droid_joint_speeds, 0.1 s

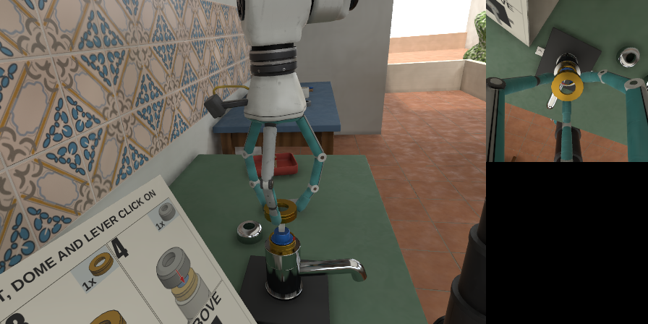R joints 94 19 -112 109 87 -70 -153, 497 33 172, 0 0 -100, -45 -89 0, 45, tips 0 -28 198, 25 15 199, -26 14 199. Torso joints 489. Base. Camera 596 433 426, -11 -92 -39, -98 15 -8

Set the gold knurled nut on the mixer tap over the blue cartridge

[-0.07, -0.02, -0.04, -0.03, -0.07, 0.04, 0.01, 0.82, 0.000, 0.000, 0.000, 0.000, 0.000, 0.000, 0.000, 0.000, 0.000, 0.000, 0.000, 0.000, 0.00]
